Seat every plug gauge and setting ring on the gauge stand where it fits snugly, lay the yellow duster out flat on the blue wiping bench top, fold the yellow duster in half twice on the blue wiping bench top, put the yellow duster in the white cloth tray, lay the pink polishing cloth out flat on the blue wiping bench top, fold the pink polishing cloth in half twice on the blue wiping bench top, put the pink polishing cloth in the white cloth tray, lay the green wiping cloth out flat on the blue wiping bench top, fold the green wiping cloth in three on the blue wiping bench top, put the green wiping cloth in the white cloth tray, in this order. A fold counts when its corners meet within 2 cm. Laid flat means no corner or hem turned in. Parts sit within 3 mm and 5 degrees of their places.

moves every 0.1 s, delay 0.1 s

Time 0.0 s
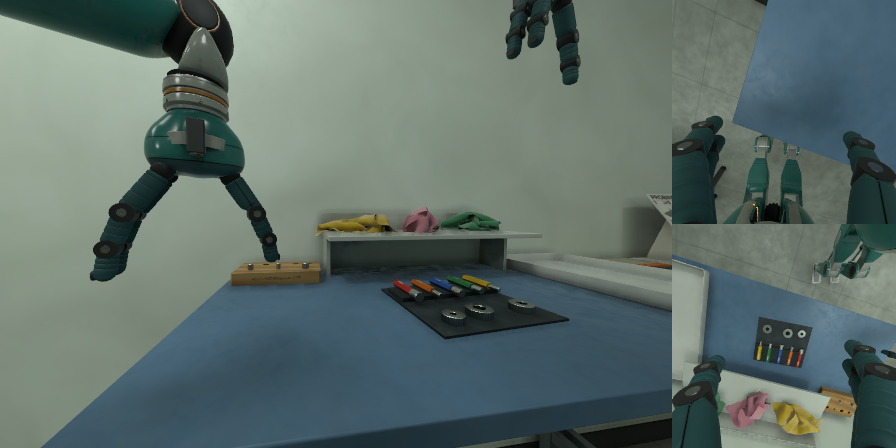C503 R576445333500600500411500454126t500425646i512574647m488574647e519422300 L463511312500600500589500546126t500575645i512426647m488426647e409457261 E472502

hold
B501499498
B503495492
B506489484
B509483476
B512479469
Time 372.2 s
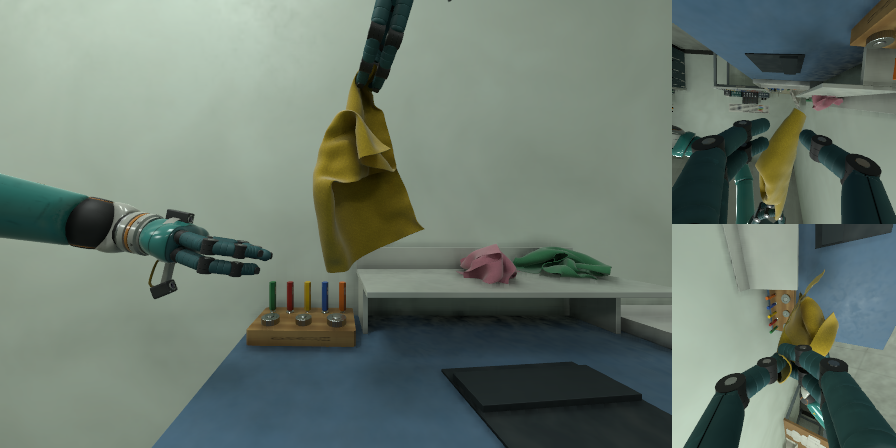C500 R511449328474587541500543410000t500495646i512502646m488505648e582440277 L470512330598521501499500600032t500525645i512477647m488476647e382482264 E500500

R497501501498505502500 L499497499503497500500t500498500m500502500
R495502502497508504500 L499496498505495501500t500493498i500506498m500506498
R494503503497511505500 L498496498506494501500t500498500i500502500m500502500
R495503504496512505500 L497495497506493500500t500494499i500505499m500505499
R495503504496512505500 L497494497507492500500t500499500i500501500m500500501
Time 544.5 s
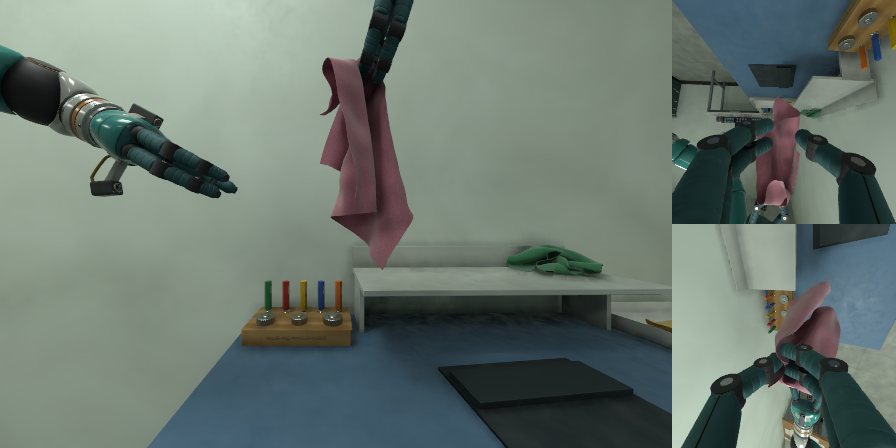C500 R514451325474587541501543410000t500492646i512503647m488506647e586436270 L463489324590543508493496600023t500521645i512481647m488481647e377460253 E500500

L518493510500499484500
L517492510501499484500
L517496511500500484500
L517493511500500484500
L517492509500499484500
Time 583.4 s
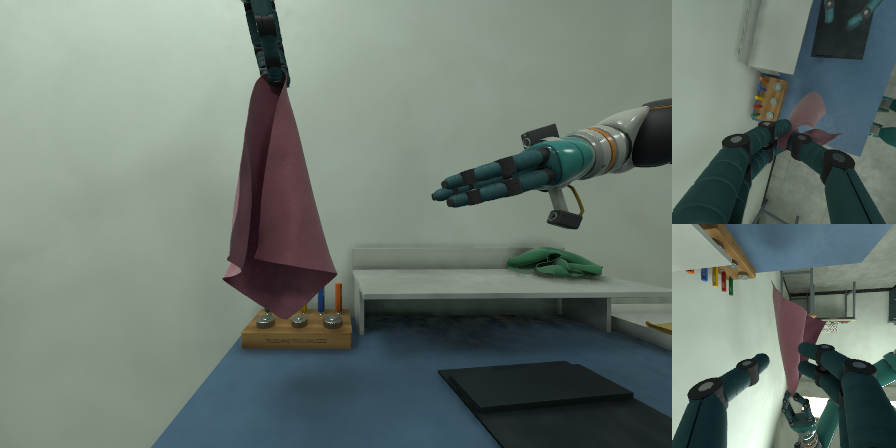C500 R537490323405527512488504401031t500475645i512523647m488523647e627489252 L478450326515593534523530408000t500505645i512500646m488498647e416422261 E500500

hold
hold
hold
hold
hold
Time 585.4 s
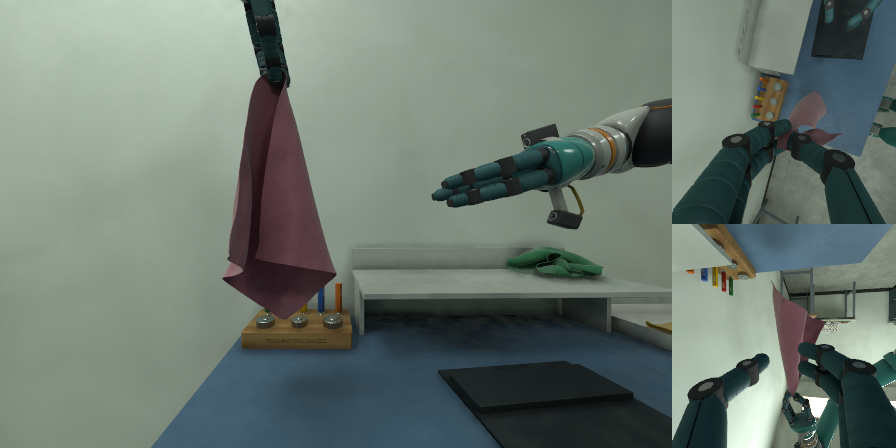C500 R537490323405527512488504401031t500475645i512523647m488523647e627489252 L478450326515593534523530408000t500505645i512500646m488498647e416422261 E500500

hold
hold
hold
hold
hold
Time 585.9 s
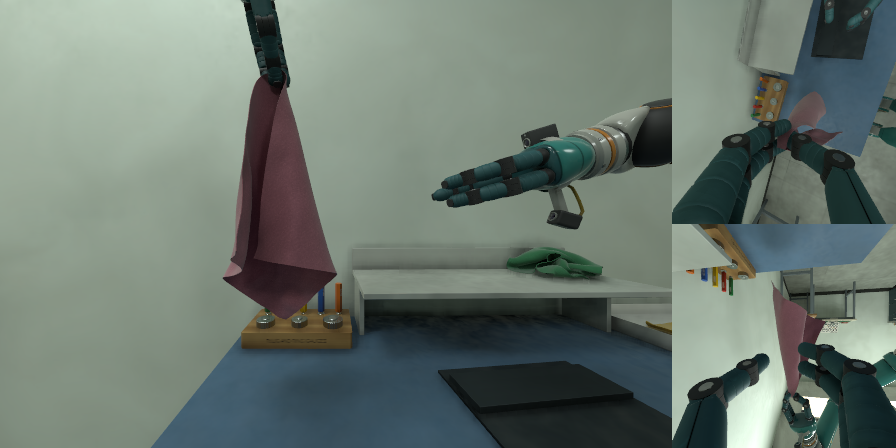C500 R537490323405527512488504401031t500475645i512523647m488523647e627489252 L478450326515593534523530408000t500505645i512500646m488498647e416422261 E500500

hold
R499501500 L500500501500499500500
R499502499500501501500 L501500501500497500500
R499504497500501502500 L501500501500495501500
R499504495500502503500 L501500501500493501500
R497505494501502504500 L501500501500491500500
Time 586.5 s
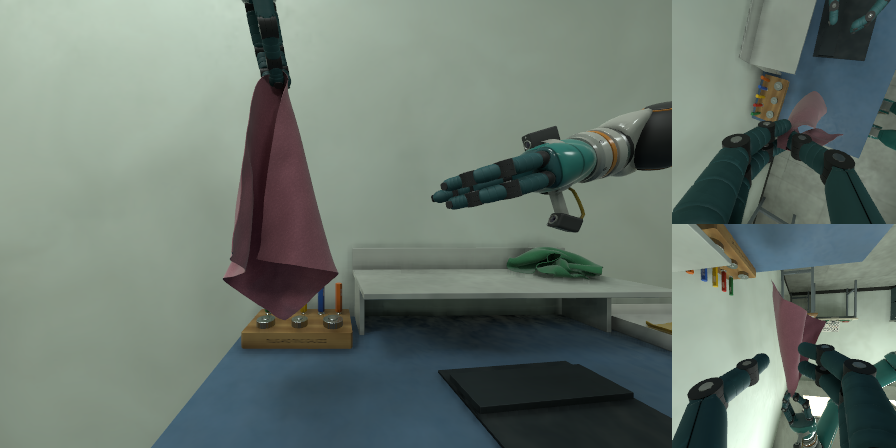C500 R536491323404526513487504401031t500475645i512523647m488523647e628490251 L478450326513593535527530409000t500505645i512500646m488498647e417421261 E500500

R496506494501503504500 L501500502501490500500
R495508494500503504500 L502500503501490500500
R496507494501503504500 L502500503500489500500
R497508494501503504500 L502500502500489500500
R497508494500503504500 L502500502500489500500
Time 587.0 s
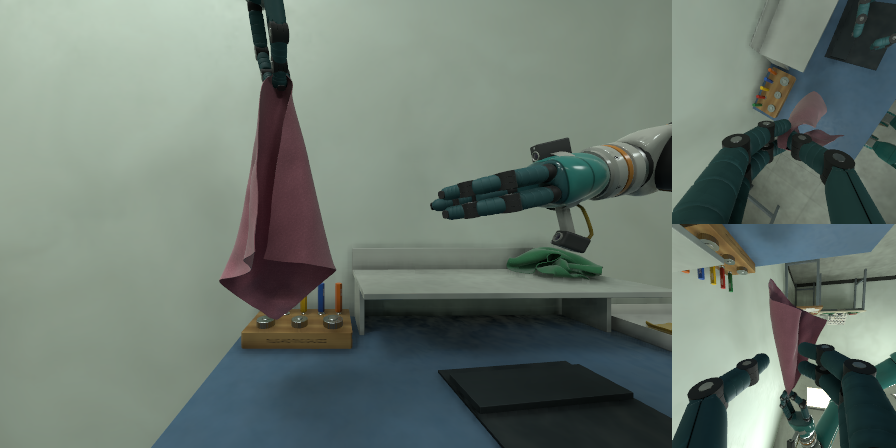C500 R534495320404518519482505402031t500475645i512523647m488523647e630495245 L479450328506593537545531416000t500505645i512499647m488499647e421420261 E500500

R496508494500503504500 L502500502500489500500
R496508494501502504500 L502500503500489500500
R496509494501502504500 L502499503500490500500
R496509494501503504500 L502499502500490500500
R496509494501503504500 L501499502500489500500
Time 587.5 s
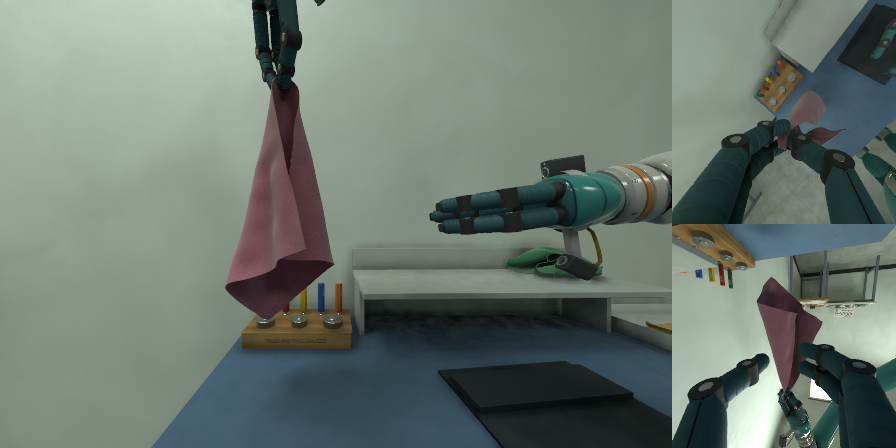C500 R532499316404511524476504403031t500475645i512523647m488523647e631500241 L480450329498593537561531427000t500505645i512499647m488499647e427418261 E500500

R496508493501503504500 L501500502500489500500
R496508493500503504500 L501500502501489500500e511495498
R496508494500503504500 L502500502501489500500
R496507494501503505500 L501500502500489500500
R496507494501503505500 L501500502500489500500
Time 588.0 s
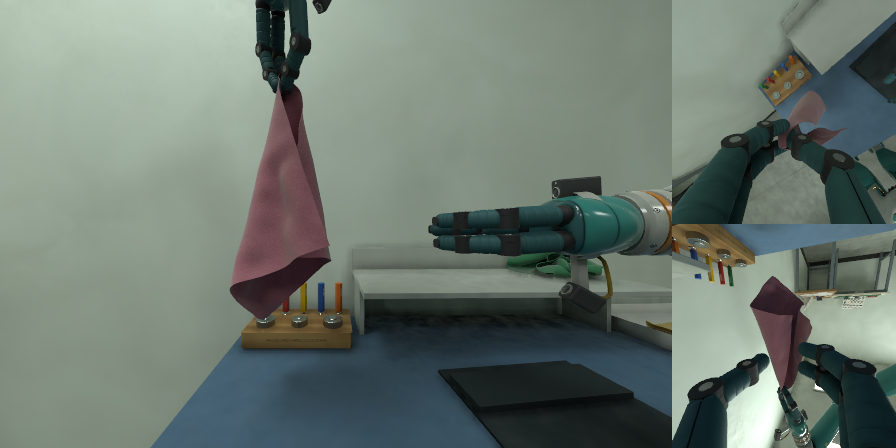C500 R530503313405503530470503405031t500475645i512523647m488523647e631507236 L480449330491593537574531441000t500505645i512498647m488500647e433417261 E500500

R496507494501502504500 L501500502500490500500
R497506495501502504500 L501500503500490500500
R497507494501503504500 L501500503500489500500
R497508493500503504500 L501500502500489500500
R496508493500503504500 L501499502500489500500
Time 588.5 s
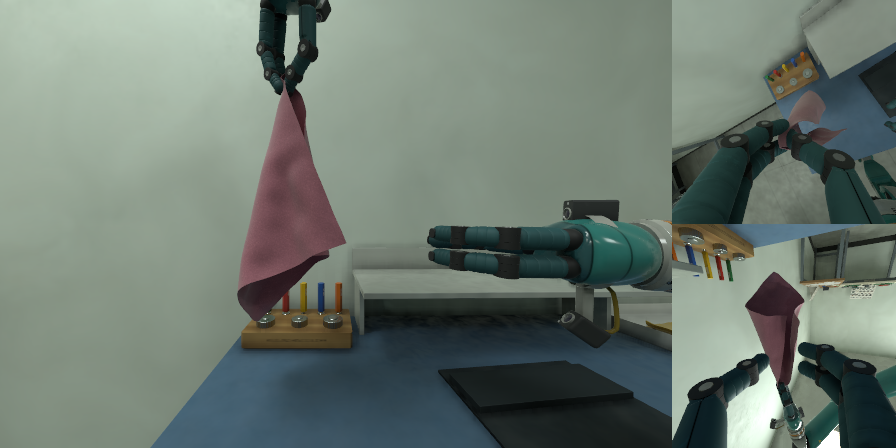C500 R528506310406496534466502406031t500475645i512523647m488523647e630514232 L480449331484593534584531455000t500505645i512498647m488500647e438417262 E500500

R496507494501503504500 L500500502500490500500
R497507495501503504500 L501500503500491500500
R497507496501502503500 L501500502500492500500
R497505497500501502500 L501500501500494500500
R498503498500501501500 L501500501501496500500
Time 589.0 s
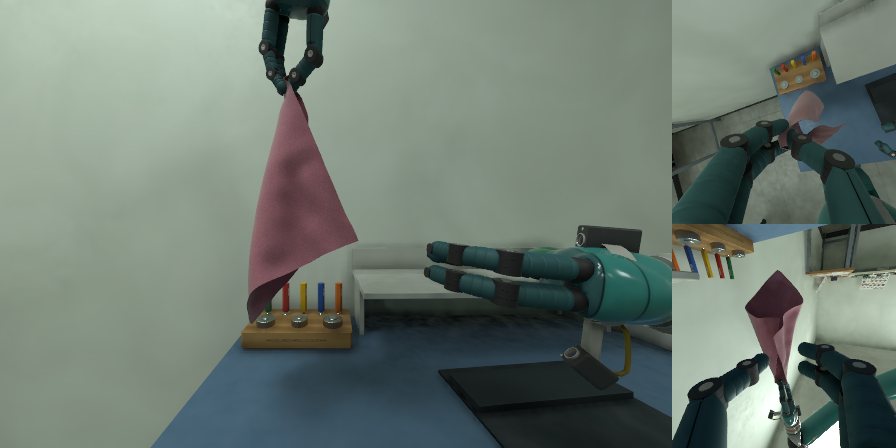C500 R527510307409489539461500408031t500475645i512523647m488523647e627523227 L481449332479593530591530472000t500505645i512497647m488500647e444418263 E500500

hold
hold
hold
hold
hold
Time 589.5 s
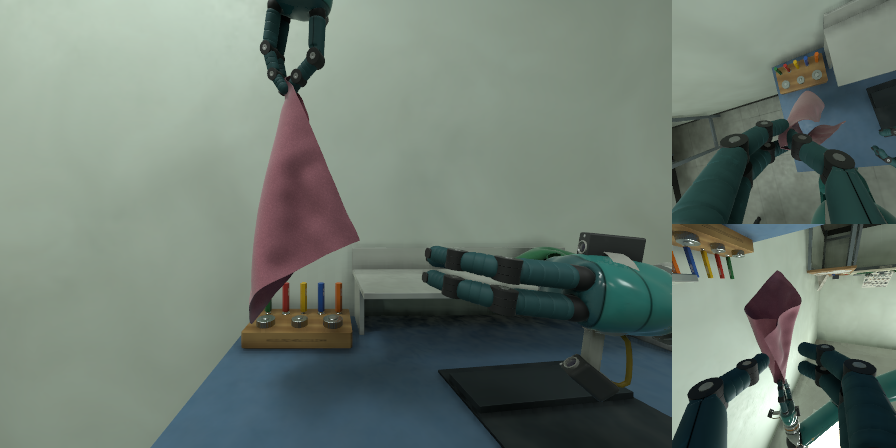C500 R526511307409488539460500408031t500475645i512523647m488523647e627524227 L481449333478593531592531474000t500505645i512497647m488500647e445418263 E500500

hold
hold
hold
hold
hold
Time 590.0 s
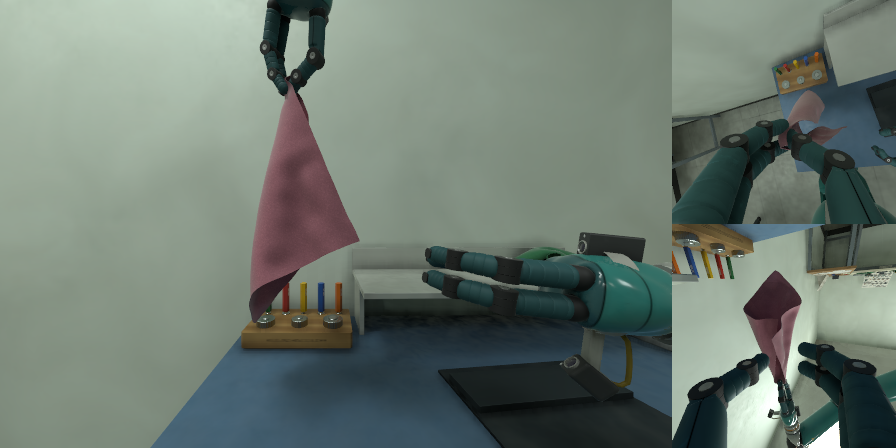C500 R526511307409488539460500408031t500475645i512523647m488523647e627524227 L481449333478593531592531474000t500505645i512497647m488500647e445418263 E500500

hold
hold
hold
hold
hold
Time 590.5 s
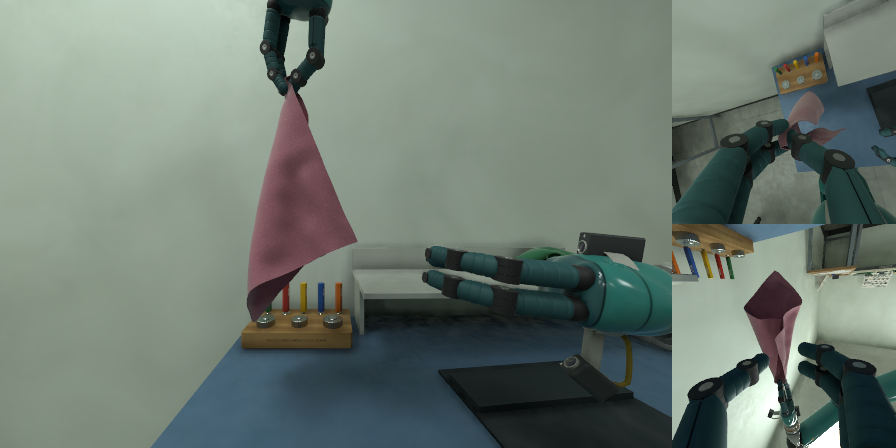C500 R526511307409488539460500408031t500475645i512523647m488523647e627524227 L481449333478593531592531474000t500505645i512497647m488500647e445418263 E500500

hold
hold
hold
hold
hold
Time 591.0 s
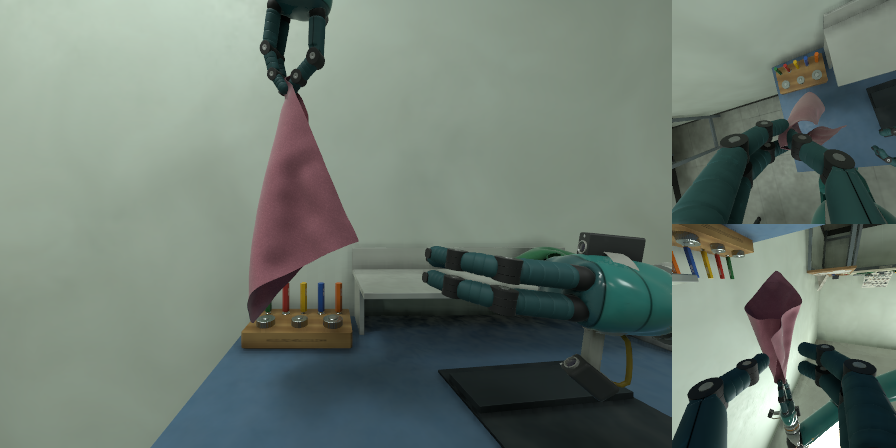C500 R526511307409488539460500408031t500475645i512523647m488523647e627524227 L481449333478593531592531474000t500505645i512497647m488500647e445418263 E500500

hold
hold
hold
hold
hold
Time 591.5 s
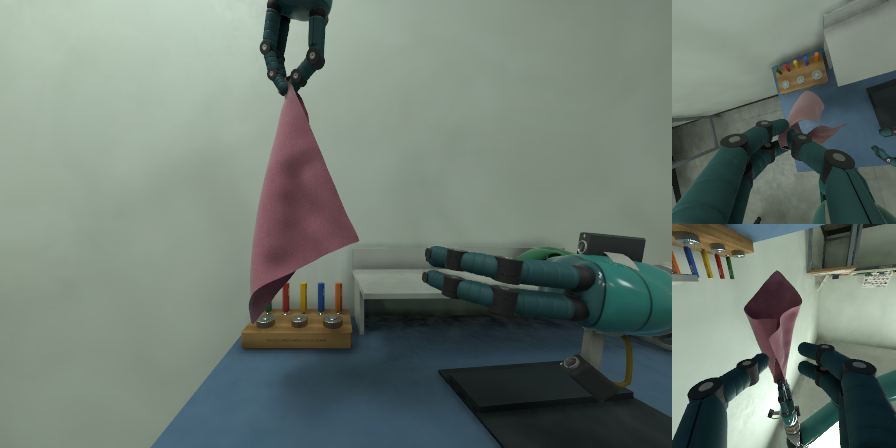C500 R526511307409488539460500408031t500475645i512523647m488523647e627524227 L481449333478593531592531474000t500505645i512497647m488500647e445418263 E500500

hold
R498498503500498500500
R495497506500496499500
R491495510500493498500
R489493514499491498500
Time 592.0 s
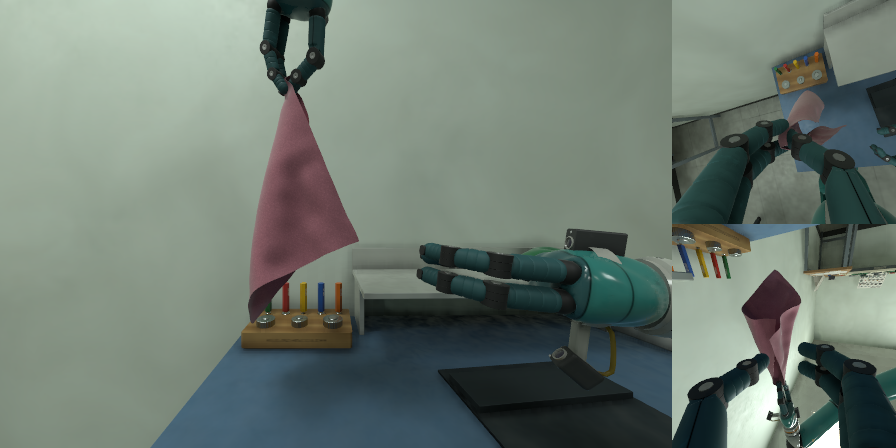C500 R524510309407489534466501406031t500475645i512523647m488523647e626522232 L481449333478593531592531474000t500505645i512497647m488500647e445418263 E500500

R488492516499490498500
R488494516500490498500 L500500500499500500500
R488494515500490498500
R488493515499490498500
R487493515499491498500 L499500500
